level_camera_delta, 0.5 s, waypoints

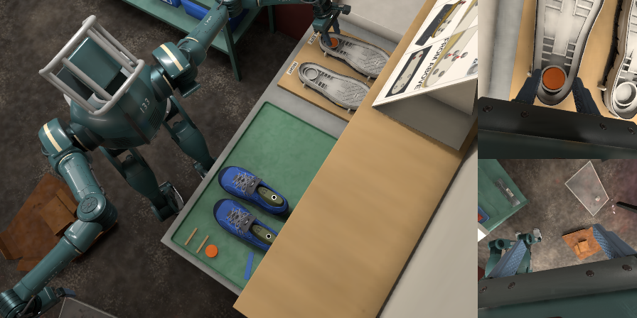R -704 1278 25, 0 100 0, -81 0 -59, 110. L 175 1427 984, 30 93 -19, -55 0 -83, 50. Base. Camera 1515, -12 93 34, 99 12 0

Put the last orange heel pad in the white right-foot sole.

R500500500 L458462408500500500499 B500500500
